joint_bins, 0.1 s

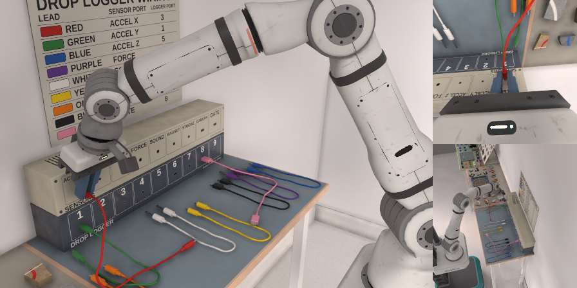R joints -37 24 90 -20 47 48, 596 334 951, 42 0 -91, -1 100 0, 10. Torso joints 350. Camera -14 752 1340, 54 -75 -39, -81 -58 0

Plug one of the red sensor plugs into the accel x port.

128 128 128 128 128 128 0 128
